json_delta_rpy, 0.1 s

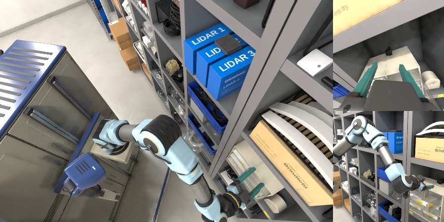R 152 -798 1102, 76 -59 -26, -64 -63 -45, 59. Camera -53 -576 1927, 44 24 -87, 29 -95 -12

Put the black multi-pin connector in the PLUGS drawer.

{"arm": {"position": {"x": 8.5, "y": -5.8, "z": 0.4}, "rotation": {"roll": -2.3, "pitch": 3.4, "yaw": 0.9}, "grip": 0.78}}
